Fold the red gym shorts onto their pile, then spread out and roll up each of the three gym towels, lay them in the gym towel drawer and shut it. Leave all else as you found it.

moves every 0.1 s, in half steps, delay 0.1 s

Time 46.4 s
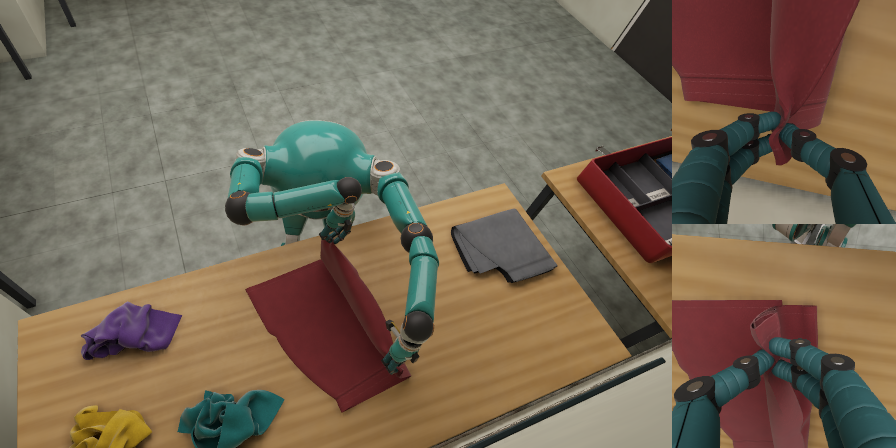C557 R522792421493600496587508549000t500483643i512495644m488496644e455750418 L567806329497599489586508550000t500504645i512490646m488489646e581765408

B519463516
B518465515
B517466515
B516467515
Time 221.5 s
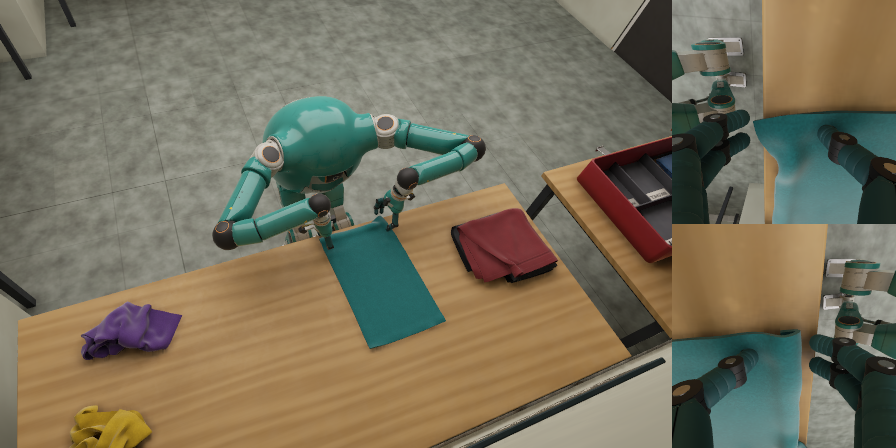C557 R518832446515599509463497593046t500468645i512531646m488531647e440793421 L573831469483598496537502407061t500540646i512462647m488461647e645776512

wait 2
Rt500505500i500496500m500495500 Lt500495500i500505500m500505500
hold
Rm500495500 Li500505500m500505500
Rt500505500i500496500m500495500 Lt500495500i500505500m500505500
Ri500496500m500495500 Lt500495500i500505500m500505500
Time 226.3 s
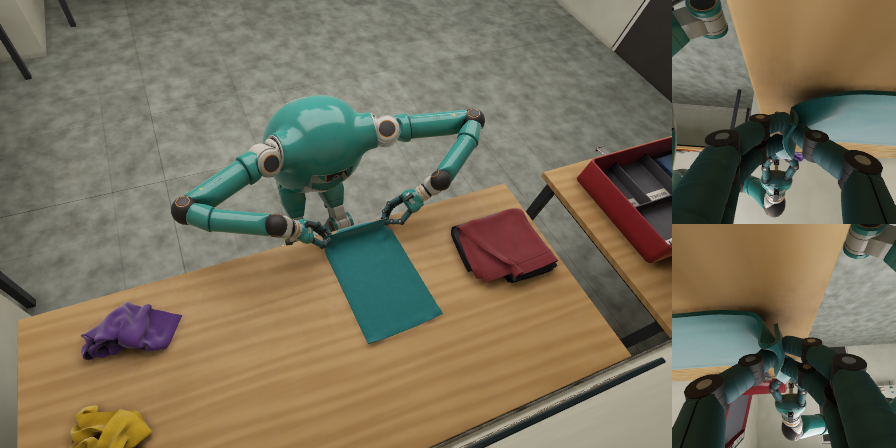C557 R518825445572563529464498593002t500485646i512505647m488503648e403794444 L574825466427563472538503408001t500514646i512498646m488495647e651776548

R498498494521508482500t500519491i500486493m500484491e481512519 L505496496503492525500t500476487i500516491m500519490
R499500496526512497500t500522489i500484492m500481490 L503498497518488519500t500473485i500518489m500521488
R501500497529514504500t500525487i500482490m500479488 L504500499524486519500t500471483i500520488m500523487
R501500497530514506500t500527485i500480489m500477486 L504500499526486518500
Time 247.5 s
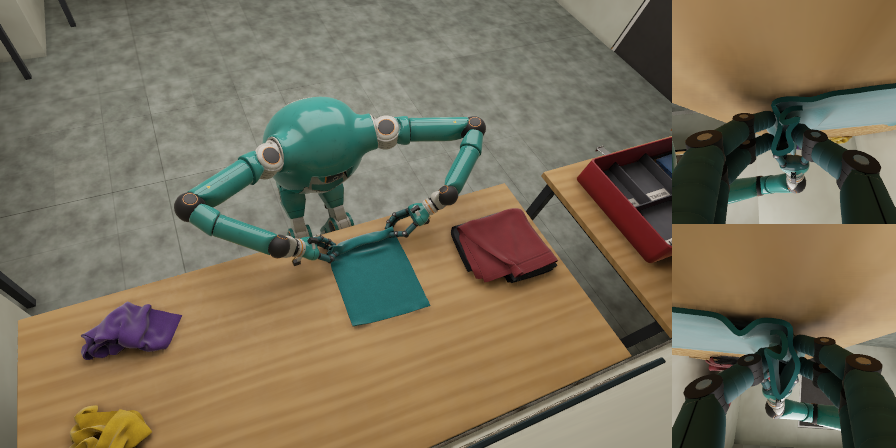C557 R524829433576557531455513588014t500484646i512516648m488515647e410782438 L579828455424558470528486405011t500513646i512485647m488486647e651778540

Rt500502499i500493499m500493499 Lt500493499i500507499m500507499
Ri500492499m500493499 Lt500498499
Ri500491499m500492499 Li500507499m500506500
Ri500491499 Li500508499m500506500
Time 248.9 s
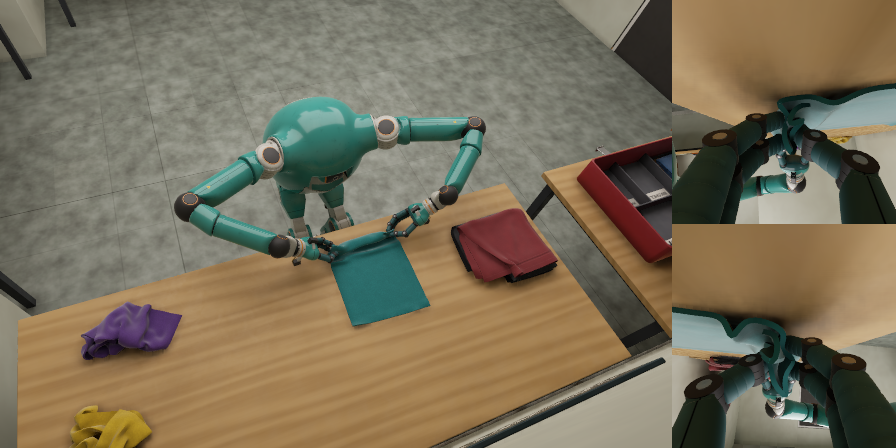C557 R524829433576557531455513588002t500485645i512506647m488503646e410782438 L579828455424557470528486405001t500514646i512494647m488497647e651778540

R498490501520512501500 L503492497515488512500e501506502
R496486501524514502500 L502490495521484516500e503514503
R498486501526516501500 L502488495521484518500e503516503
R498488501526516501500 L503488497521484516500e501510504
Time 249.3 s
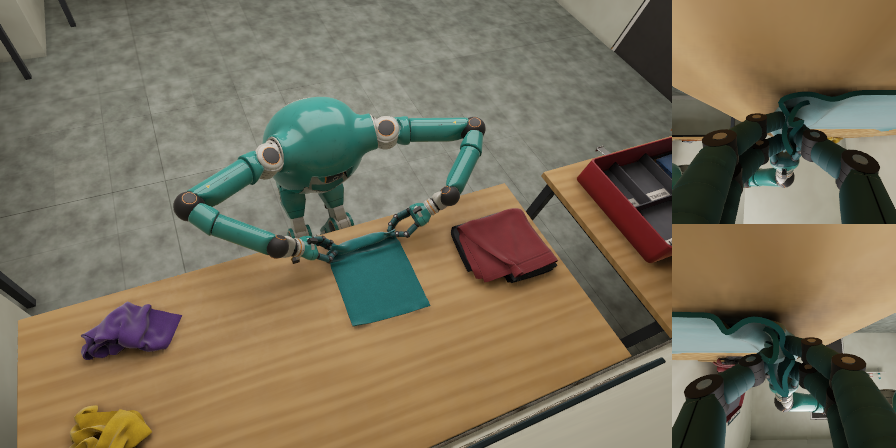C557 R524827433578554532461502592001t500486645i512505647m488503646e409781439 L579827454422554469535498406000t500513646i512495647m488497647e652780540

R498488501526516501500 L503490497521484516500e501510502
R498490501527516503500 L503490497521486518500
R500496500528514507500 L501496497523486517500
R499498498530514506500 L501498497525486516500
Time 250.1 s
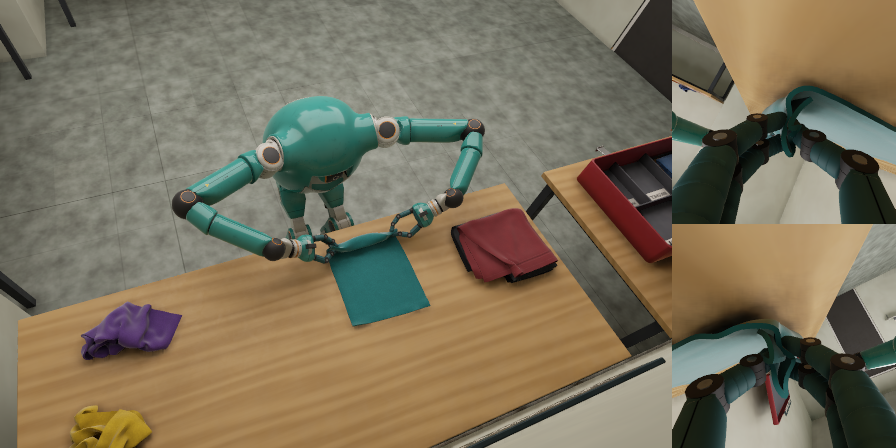C557 R524823433582546534484461591000t500487645i512504647m488502646e408781440 L580824453417546468551539423000t500512646i512496647m488497647e652782541

R501498497528514507500t500528484i500477487 L500498500525486516500
R501498497528516507500 L502500499527486516500
R499498498530516506500 L502500499527486516500
R497500499530514506500 L502498499525486516500
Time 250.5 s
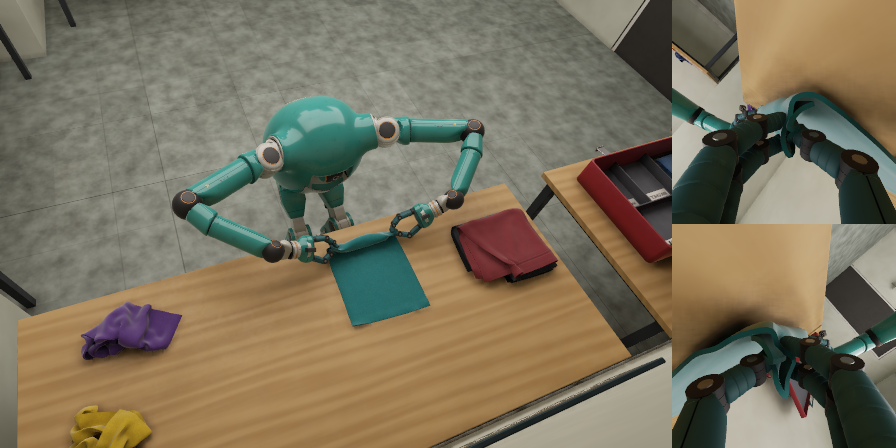C557 R525823432584542535496441581000t500487645i512504646m488502646e408781440 L580824453415542468552559439000t500512646i512496646m488497647e652783541

R499498498530514506500e498512501 L502498499525484516500
R499498498528514507500 L502498499526484514500
R500500500528514507500 L502496499526486514500
R500498500531514508500e498512501 L501498497527488516500e503512501
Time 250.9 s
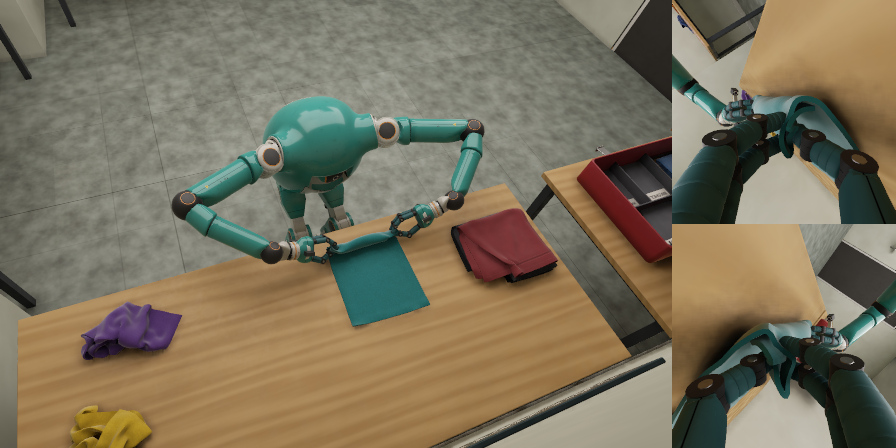C557 R524823432586538535507425566000t500487645i512503646m488502646e407783441 L580823453414539466550575458000t500512646i512496646m488497647e652783541

R501500497533514509500 L499500498529488515500
R501500496534512511500 L499502498531486514500
R499500498532512512500e499512498 L501500497533486514500
R500500500532512512500 L502500499533488514500e501510497
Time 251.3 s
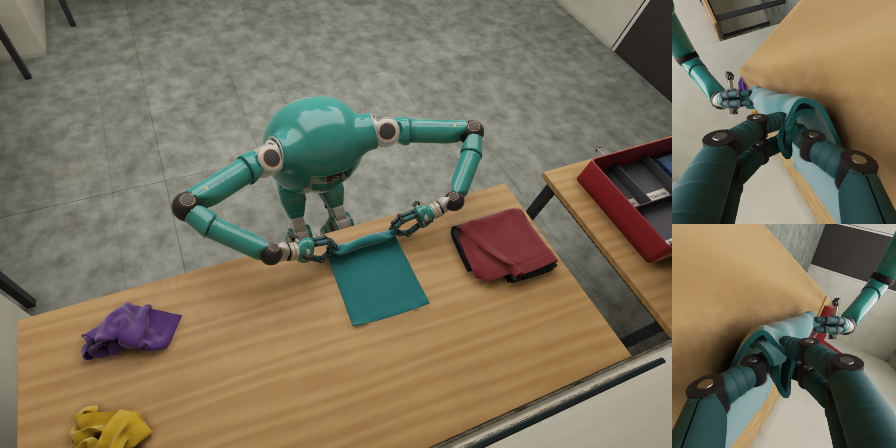C557 R525823431587536535518412545000t500487645i512503646m488502646e407784441 L580823452413536466544587480000t500512646i512496646m488497647e652784541

R500500500534514511500e497514499 L500500500533488514500
R501498497532514512500 L500500500531488514500
R499502498532512512500e499510498 L501498497531488514500e503508501
R499500498534512511500 L501500497533488514500
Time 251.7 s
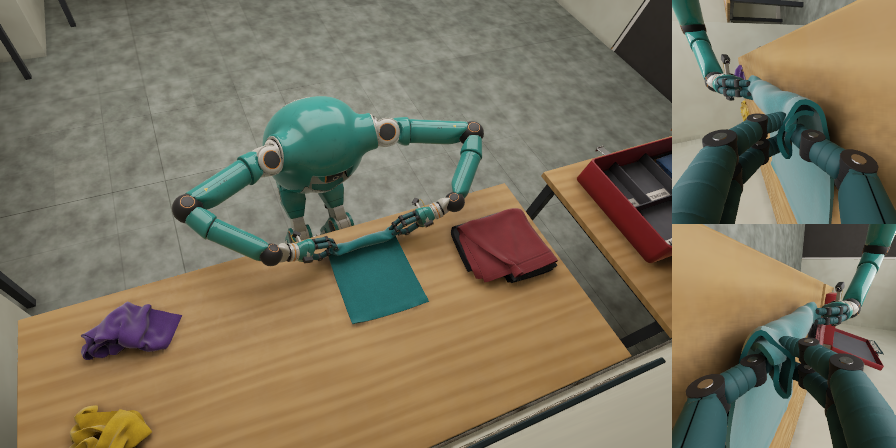C557 R525823431587535535529407520000t500487645i512503646m488502646e407787441 L580823452413535467536593506000t500512646i512496646m488497646e653786541

R500500500534512511500e498514501 L502502499533486516500e500504500
R501500497532512512500 L502498499531486516500e501508504
R501502497532512512500e498514501 L502500499531488514500
R501500497534514511500e500508500 L501502497533488514500e500510500
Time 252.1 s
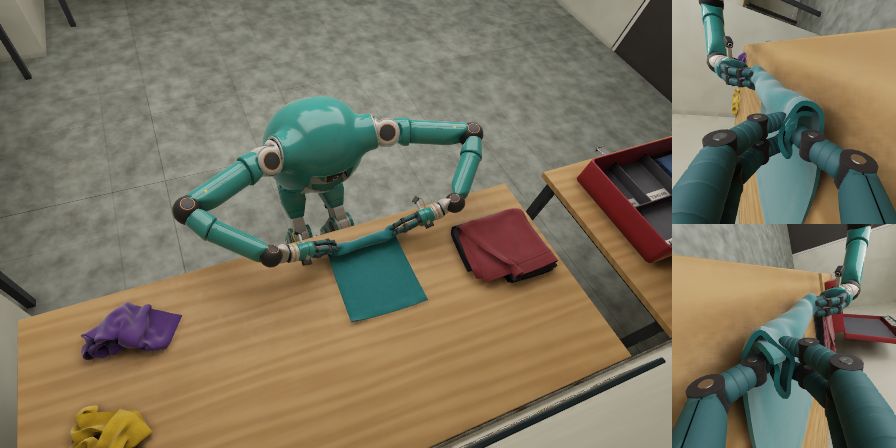C557 R525823431587533536538408494000t500488645i512503646m488502646e407790441 L580823452412534466523592531000t500512646i512496646m488497646e653787541

R499500498534514511500e497512503 L499500498533488514500
R500500500534512511500 L500502500531488514500e499510504
R500500500532512512500e500508500 L501498497531486514500
R500502500532512512500 L502502499533486514500
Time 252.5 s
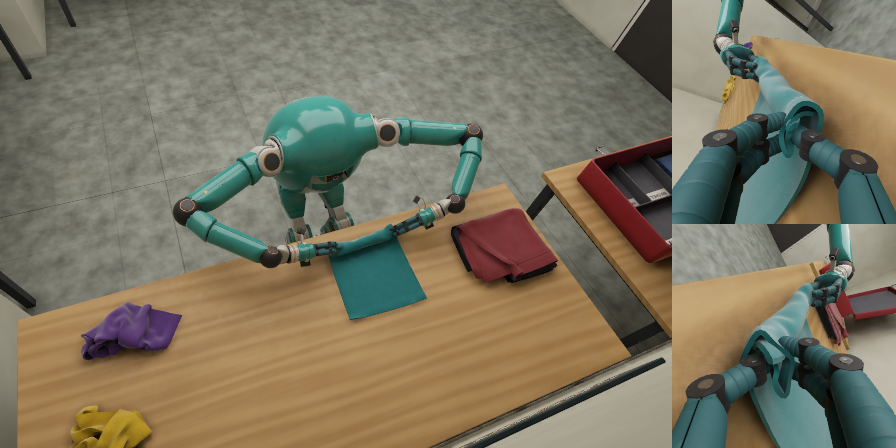C557 R525823430588532536543416468000t500488645i512503646m488502646e406792441 L580823452412532466510584554000t500511646i512496646m488497646e653789541

R499498498534512511500e495514504 L501498497531488514500
R499498498534512511500 L499500498531488514500e500508500
R501502497532512512500e500512500 L499502498533488514500
R501500497532512512500 L500500500533488514500
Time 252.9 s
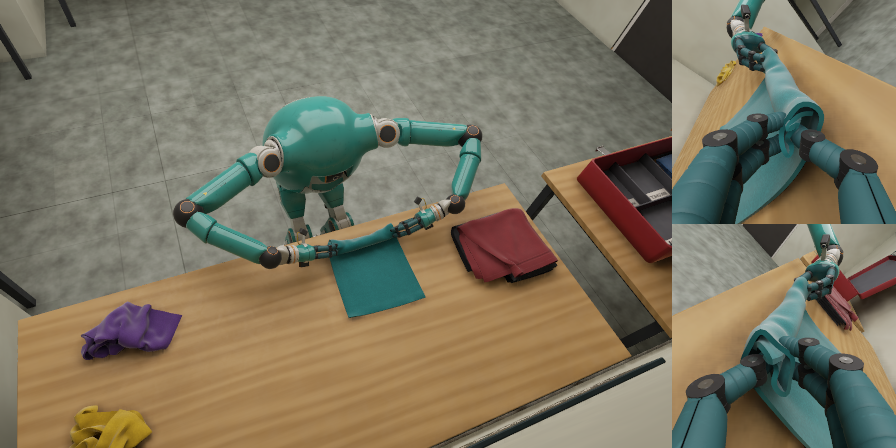C557 R525823430588531535546431444000t500488645i512503646m488502646e406794441 L580823451411531465496569573000t500511646i512496646m488497646e653790541

R500500500534512513500e497512503 L502498499533488514500i500522488
R499500498533512514500 L501500497532488512500e499506498
R501502497533512514500e502510499 L499502498532488512500
R501500497533512514500 L502502499533488514500
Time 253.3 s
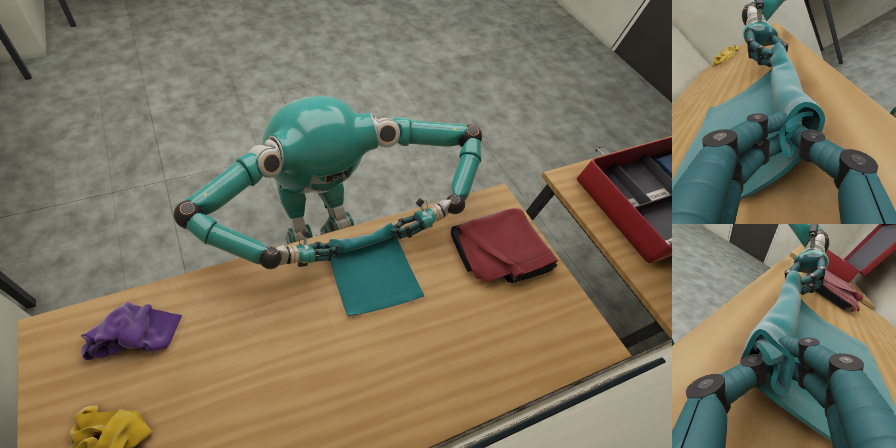C557 R525823430589530535546451426000t500488644i512503646m488502646e406796441 L580823451412531465483548586000t500511646i512496646m488497646e653791541

R501500497533512514500e502510499 L502498499533488514500
R501500497533512514500 L501500497533488514500
R500502500534512513500e499514503 L501502497532488512500
R500500500533512514500 L501500497532490512500e500508500
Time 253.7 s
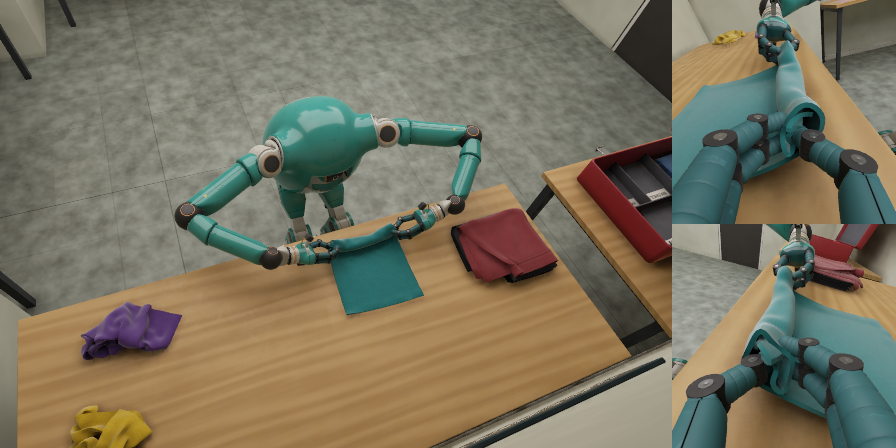C557 R526823429589531535542476413000t500488644i512503646m488502646e406798441 L580823450412531465471523593000t500511646i512496646m488497646e653790541

R501500497533510514500e500514500 L499500498533490514500
R501500497533510514500 L499502498533488514500
R500502500534512511500e502512499 L499502498532488512500m500522487
R501498497532512512500e499514503 L502498499532488512500
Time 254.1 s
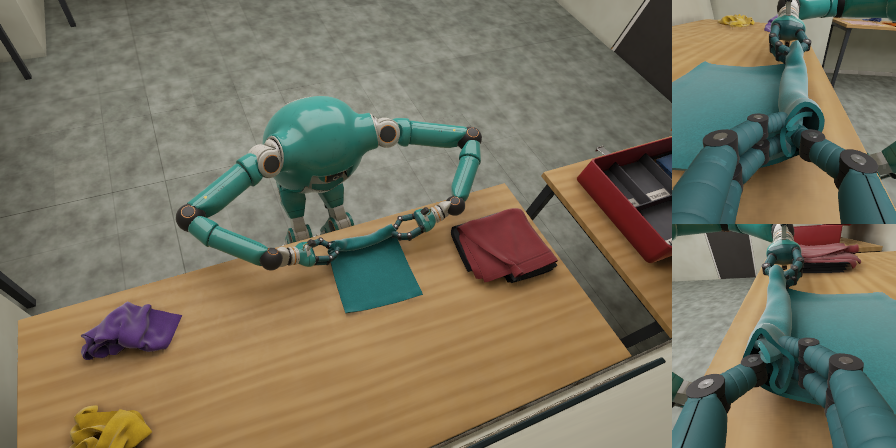C557 R526824429588531535536503407000t500488644i512502646m488502646e406800441 L580823450411531465462497593000t500511646i512497646m488497646e653792540

R502502499533512514500 L502500499534488513500
R501500497533512514500e502508499 L501500497533488514500
R499500498533510514500e502512499 L499502498533490514500
R499500498533510514500e501516502 L499500498532490512500e501506497
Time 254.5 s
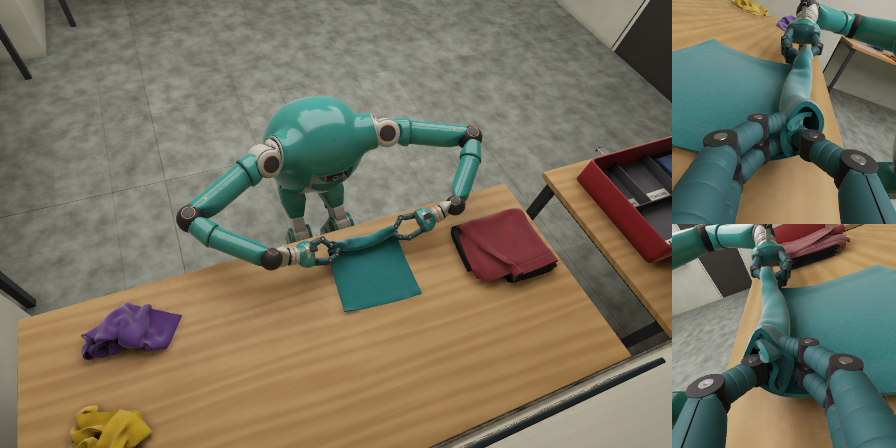C557 R526824429589531534526528408000t500488644i512502646m488502646e407803441 L580823449412531465456471585000t500511646i512497646m488497646e653790540

R502500499533512514500 L501498497532488512500
R502502499534512513500e502508499 L502502499533488514500
R501500497532512512500e499514503 L501500497533488514500
R499500498533512514500 L499500498534488513500e500508500
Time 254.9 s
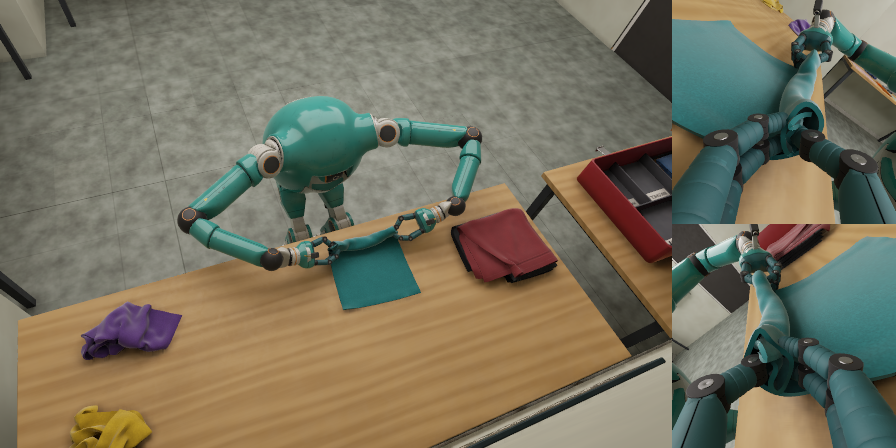C557 R526824429588531535515553416000t500488644i512502646m488502646e407805441 L581823449412531465453447571000t500511646i512497646m488497646e653791540

R500500500533512514500 L499500498534488511500e500516500
R502500499533512516500e502502499 L500502500534488511500e503516501
R501500497533512516500 L501500497534488511500e500516500
R501500497533514516500 L501500497534488511500e500514500
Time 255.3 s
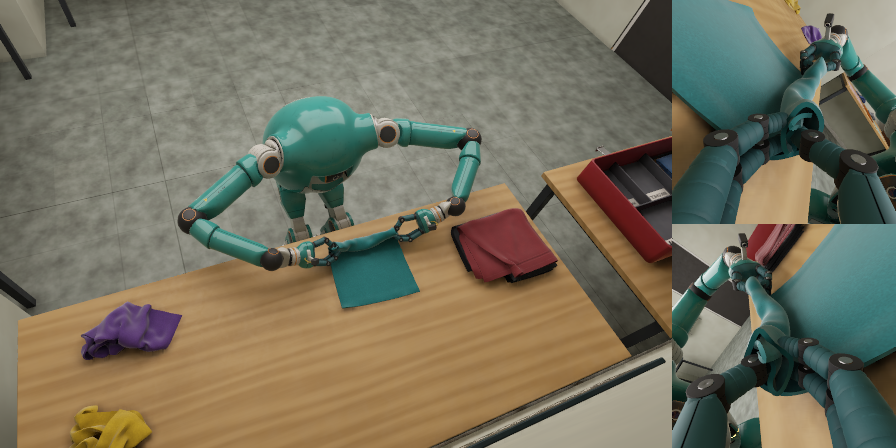C557 R526824429588532535501572431000t500488644i512502646m488502646e407805441 L581823448412532465454427551000t500511646i512497646m488497646e653793540

R501500497531514516500 L500500500534486511500e499514504
R501500497531512514500 L500500500534486511500e499516504
R501500497533512514500 L501502497534488511500e500516500
R499502498533512516500 L501502497534488511500e500518500
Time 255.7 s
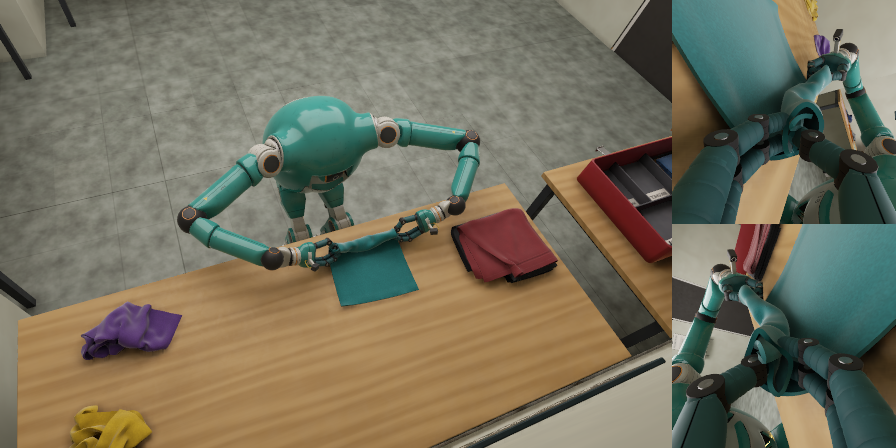C557 R526824428588533534487586450000t500488644i512502646m488502646e407802440 L581823448413534465456414526000t500511646i512497646m488497646e653796540

R500500500531512516500 L499498498534488511500e499516498
R502500499531514514500 L499500498534488511500e499516498
R501500497533514514500 L501500497534486511500e499514496
R501500497533512516500 L501500497534486511500
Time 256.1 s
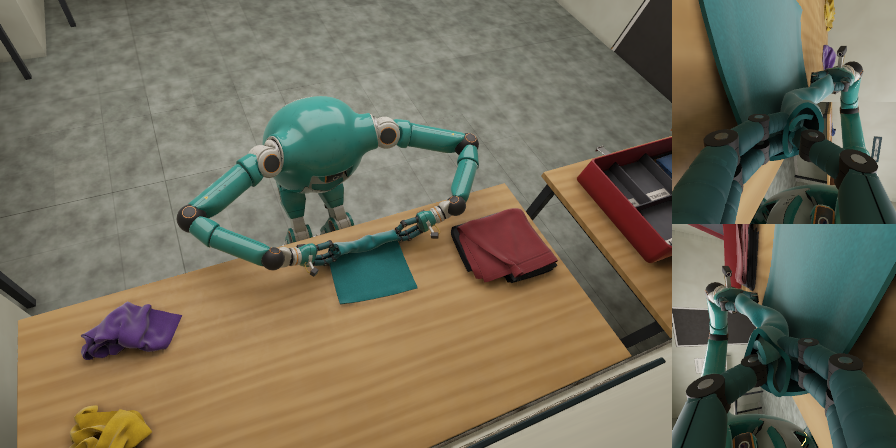C557 R527824428587535534473593474000t500488644i512502646m488502646e408799440 L581823448413535465463407500000t500511646i512497646m488497646e653800540

R499500498531512516500 L499500498534488511500
R501500497531512516500 L501500497534488511500
R502500499533514516500 L501500497534486511500
R502500499531514516500 L499500498533484509500
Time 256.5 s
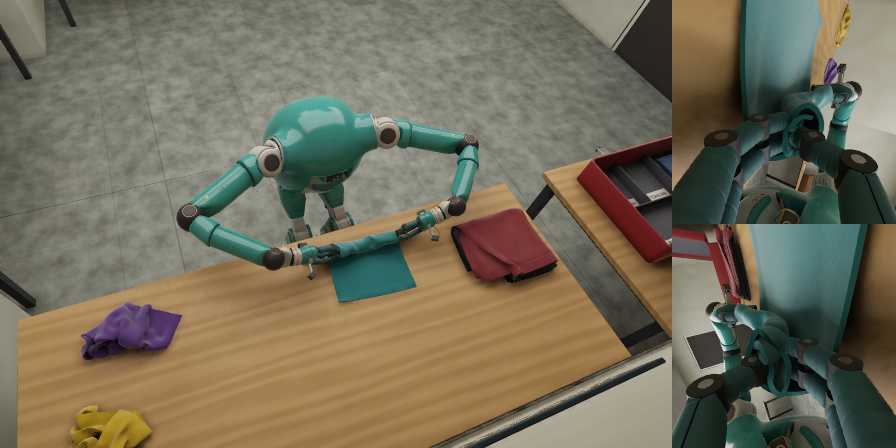C557 R527824427586537534461592500000t500488644i512502646m488502646e408797439 L581824447413537466472408473000t500511646i512498646m488497646e653800539

R501500497530516517500 L499502498532484507500
R501502497528516518500 L501502497532484506500
R500504500527516516500 L501502497532484506500
R500502500517510511500 L500502500521490505500
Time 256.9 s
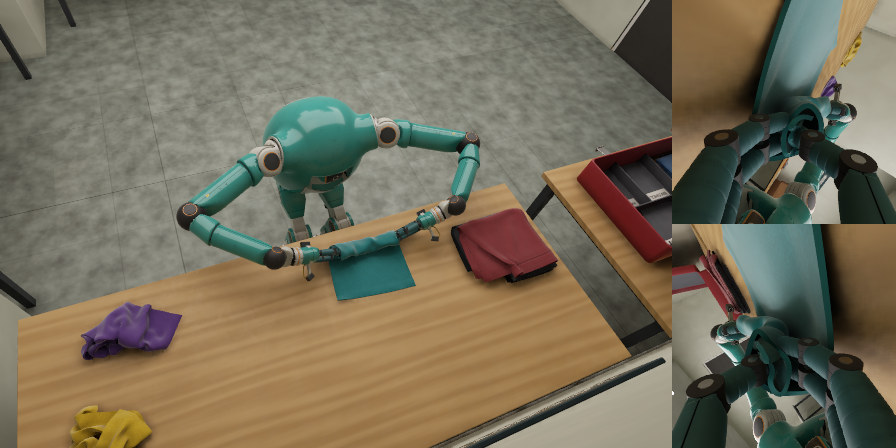C557 R527824427586540533451584525000t500488644i512502646m488502646e409794438 L581824446415540465482417448000t500511646i512498646m488497646e653796538

R500500500506504506500
L500500500502500499500
hold
hold
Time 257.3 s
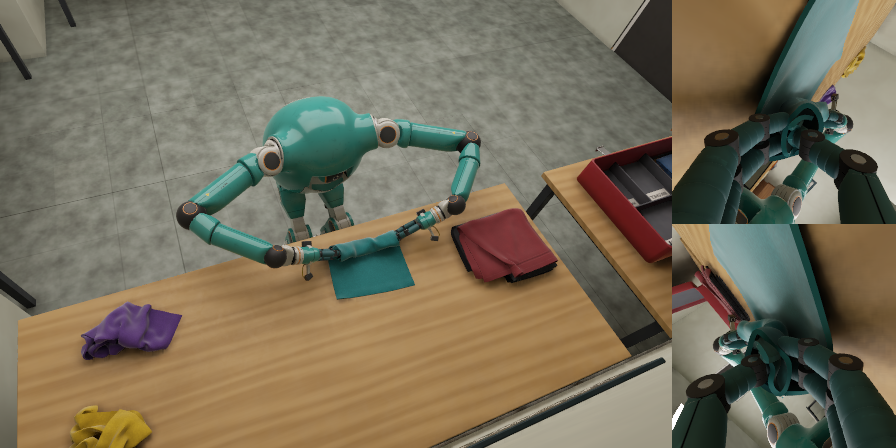C557 R527824427585542532448579534000t500488644i512502646m488502646e409793438 L581824446416542465486422440000t500511646i512498646m488497646e653795538

hold
hold
R500502500513508506500 L500500500514492503500
R501502497524514515500 L500502500527486505500
R501502497528516518500 L499502498532484506500
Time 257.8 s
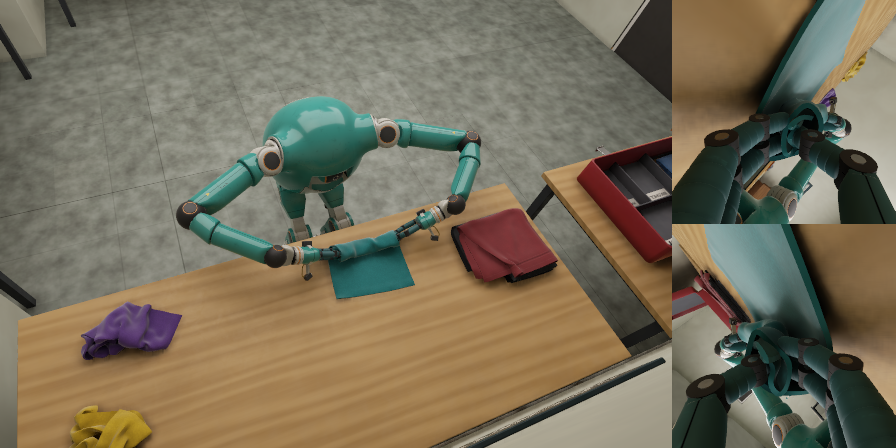C557 R527825427585543532447575541000t500488644i512502646m488502646e409792438 L581824446417543465489426434000t500511646i512498646m488497646e653795538

R501502497528516518500 L501502497532482507500
R502500499528516518500 L501502497532482507500
R502500499528516518500 L499502498532484506500
R501502497525516516500e507484495 L499502498529486504500
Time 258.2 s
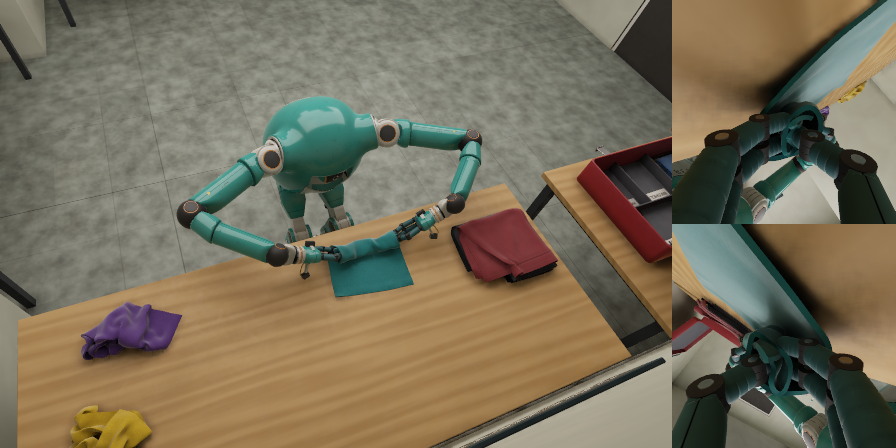C557 R528825427583547531445557561000t500488644i512502646m488502646e410790437 L581825446419547466502444417000t500511646i512498646m488497646e653792537

R502502499524514515500 L499502498527488505500
R502502499522512513500 L499500498525488506500
R502502499520510514500 L499502498523488505500
R499500498519510512500e520434497 L501498497520490503500e490428484
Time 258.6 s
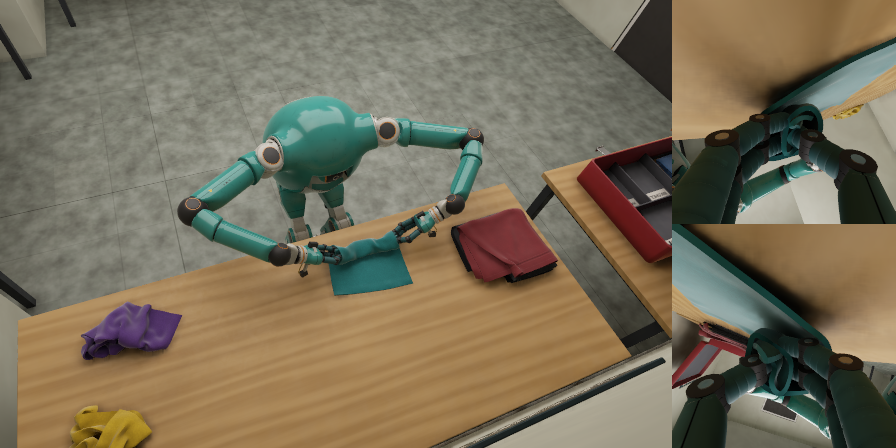C557 R528826426580551531446539575000t500488644i512502646m488502646e412784436 L581826445420551468512461409000t500511646i512498646m488497646e652788534

R499500498514510510500e515448501 L502502499518492502500e491442486
R499500498508506505500 L503500501511494500500
R498502501503502503500
hold
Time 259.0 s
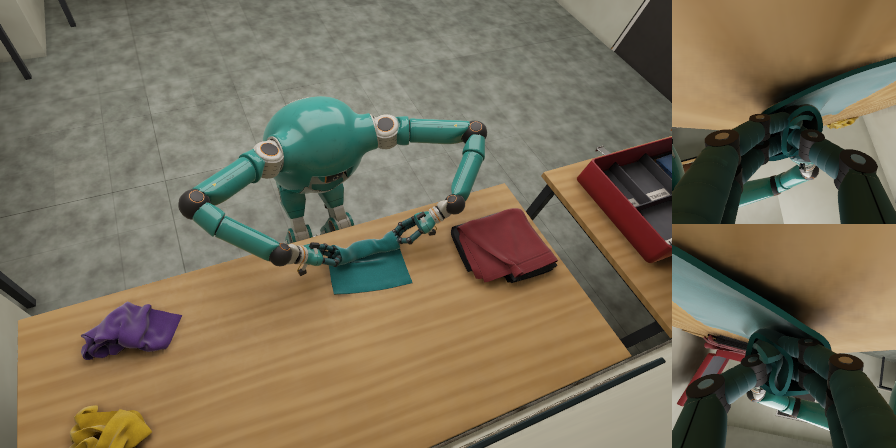C557 R528826426579552532448529580000t500488644i512502646m488502646e415774436 L582826445421553469518471406000t500511646i512498645m488497646e651777532

R500500500
hold
R500502500 L499504498
R501510497496498501500 L501510497497502497500
R501514496492496503500 L501512497496504495500
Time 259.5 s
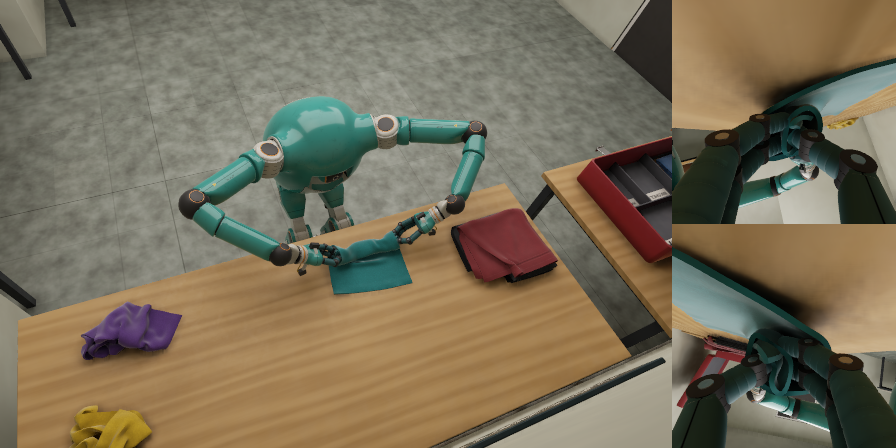C557 R528826426579553532448530580000t500488644i512502646m488502646e415774436 L581826445421553469517471406000t500511646i512498645m488497646e651777532

L500508500497502497500
L500504500
hold
hold
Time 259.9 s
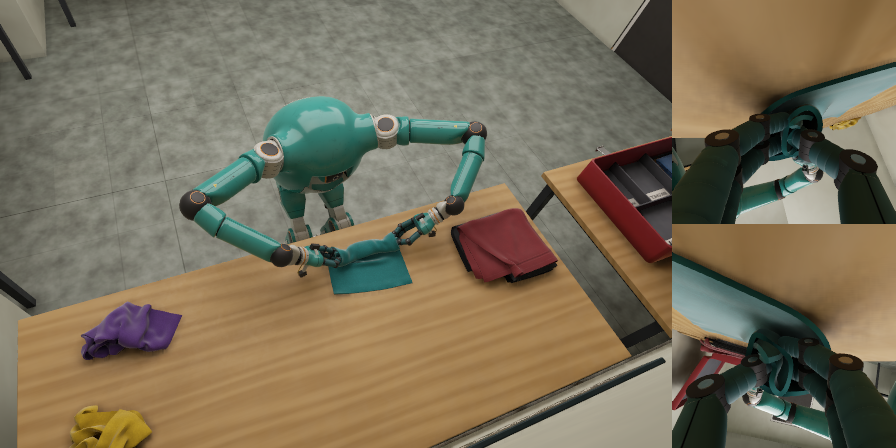C557 R528828426578554531446532578000t500488644i512502646m488502646e416774435 L582828445422554469515468406000t500511646i512498646m488497646e651777532

R497498499500500500500t500525486i500481489m500481489 L501498502499502498500t500472483i500518489m500521488
R496498499497498499500t500516492i500491494m500491494 L503496503t500482490i500508494m500510493
R489496498t500503499i500505499m500506499 L510494505497502497500t500497497i500494499m500495498
R483494495497498499500t500496501i500512501m500512501 L517494507495502498500t500505500i500488501m500488500
R480490492495498498500t500495501i500511501m500513501 L520492510495502498500t500506501i500488502m500488501
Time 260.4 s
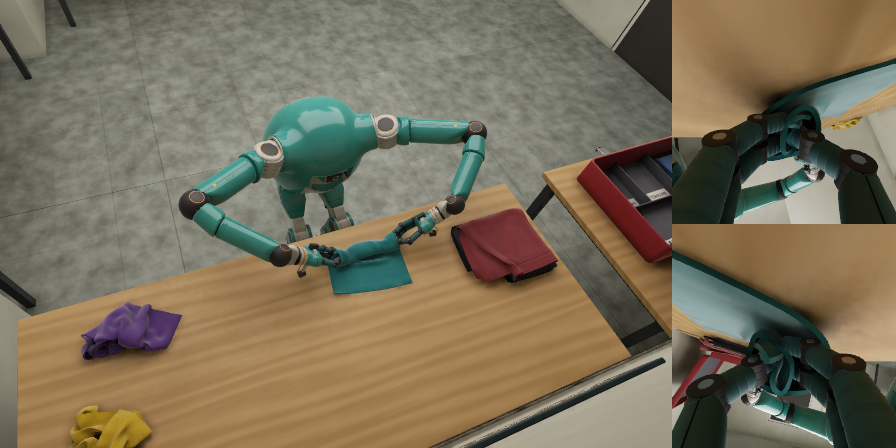C557 R527827425578554531446533577000t500488644i512505646m488504646e415774436 L583827445422555469513467407000t500511645i512496645m488495646e651777532

R478488491495496498500t500495501i500509500m500511500 L522490509495504498500t500505500i500491501m500489501
R476488492495496498500m500506500 L522488509t500503500m500496500
R478490491495496498500t500499500i500501500m500501500 L520490508495504498500t500501500i500499500m500500501
R480488492491494499500t500501500 L519488506492506495500t500499500i500501500m500501500
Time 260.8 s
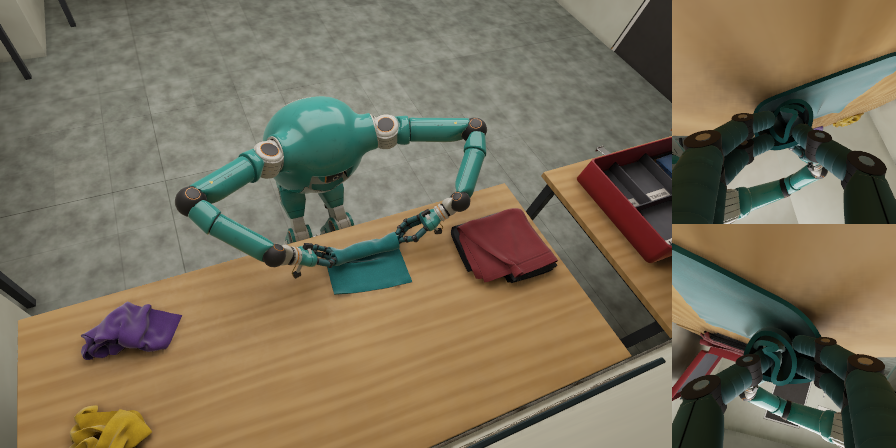C557 R522825424578554531445537575017t500483646i512517646m488517646e412774439 L587825447422555469511463408017t500517645i512483647m488483646e651776536

R483484493487492498500t500508497i500494498m500494498 L517484507489510493500t500494498i500506498m500504499
R485482493486490497500t500514494i500489496m500490496 L517482507489510493500t500499500i500502500m500501500
R485484493486490497500t500515494i500488496m500489496 L515482507488510491500
R485484493487490498500t500495503i500503502m500502502 L517482507488510491500
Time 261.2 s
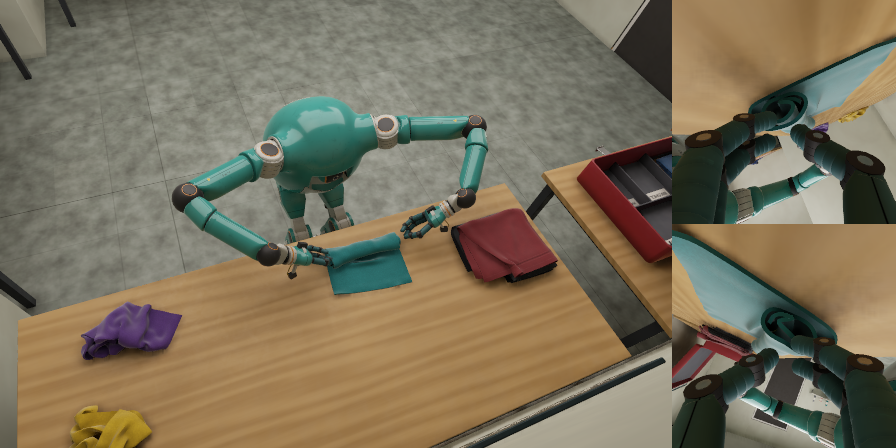C557 R518822422577555531441544568006t500489643i512512645m488513645e410773441 L591822449423556470504456410011t500514645i512486646m488486646e651775539

R485484493487492498500t500490505m500506503 L517484507489508493500
R490490497491494499500 L510492505494506496500
Rt500495501
Ri500501500
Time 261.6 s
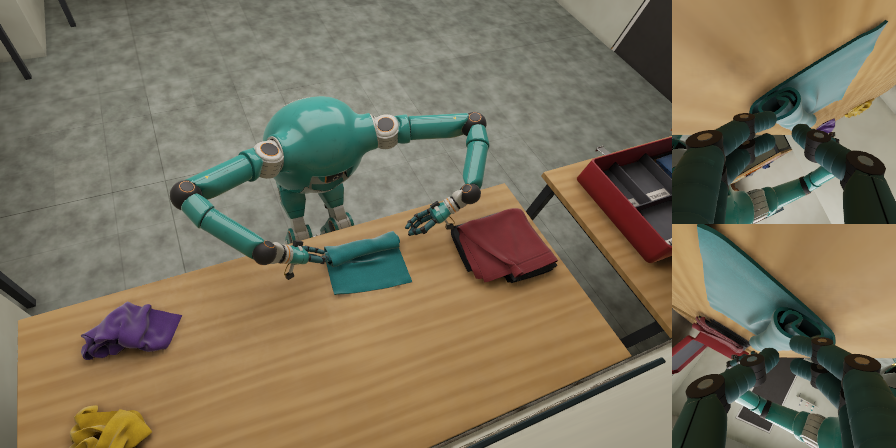C557 R515819421576557530438550560011t500486645i512514646m488514646e408772443 L594819450424558470496450414014t500516645i512485647m488485647e651774541

hold
hold
hold
R496492501488492496500t500491500i500509500m500509500 L501490502488508496500t500508500i500492500m500492500
R493484505478482491500t500483500i500517500m500517500 L499480504476518492500t500517500i500483500m500484500
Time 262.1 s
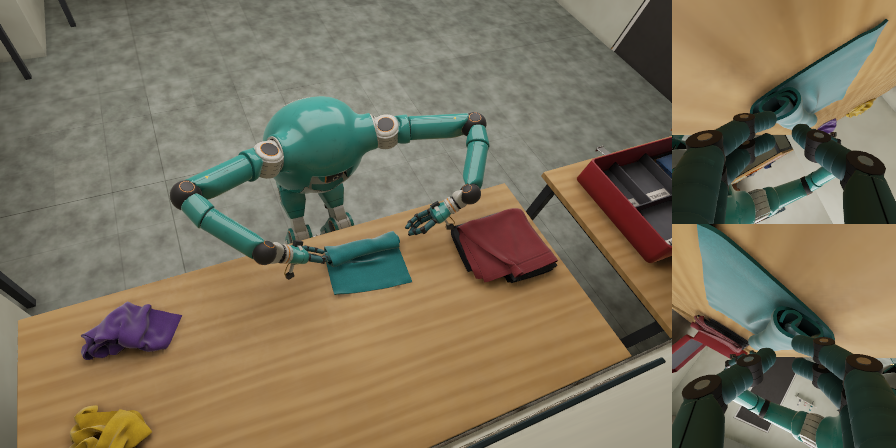C557 R515819421576557531438550560013t500484645i512515647m488515646e408772442 L594819450424558470496450414014t500516645i512485647m488485647e651774541

R492480507473478489500t500476500i500524500m500524500 L501478508471520489500t500524500i500476500m500476500
R491482505467476486500t500473500i500527500m500528500 L500480506466522489500t500527500i500472500m500473500
R495488504449462478500t500472500i500528500m500529500 L501488504448538480500t500528500i500472500m500471500
R499496503430446472500t500478500i500526500m500526500e497496503 L500496500430554470500t500522499i500477499m500477499
